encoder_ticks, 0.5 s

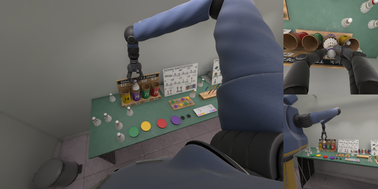R joints 113 32 -120 106 -68 14 71, 753 -164 279, 0 0 -100, -1 100 0, 18, tips 0 -21 176, 15 18 178, -15 21 179. Torso joints 780. Base. Camera 133 -29 814, 63 -20 -75, -30 -95 0
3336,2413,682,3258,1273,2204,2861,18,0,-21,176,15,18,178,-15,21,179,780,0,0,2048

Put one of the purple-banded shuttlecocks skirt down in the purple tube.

3310,2407,668,3255,1296,2176,2864,3,0,-19,176,15,17,178,-15,17,178,781,0,0,2048
